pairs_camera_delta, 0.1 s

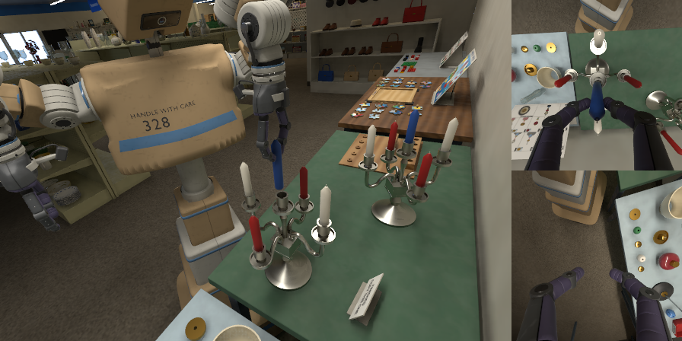R -429 101 522, 12 84 53, 62 35 -70, 38, tips 0 -28 146, 0 27 147. L 43 -39 525, 12 84 53, 56 -50 66, 15, tips 0 17 145, 0 -15 146. Base. Camera 637, -12 -84 -53

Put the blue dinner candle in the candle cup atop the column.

R: position x=+0 y=+0 z=+0 rotation rx=-0.1 ry=+0.0 rz=+0.0 thumb thumb_x=+0 thumb_y=+0 thumb_z=+0 index index_x=+0 index_y=+0 index_z=-1 | L: position x=+2 y=+8 z=+4 rotation rx=-0.3 ry=+0.0 rz=+0.0 grip=-15 thumb thumb_x=+0 thumb_y=-11 thumb_z=-4 index index_x=+0 index_y=+16 index_z=-7 | base forward=+0 left=+0 turn_left=+0.0
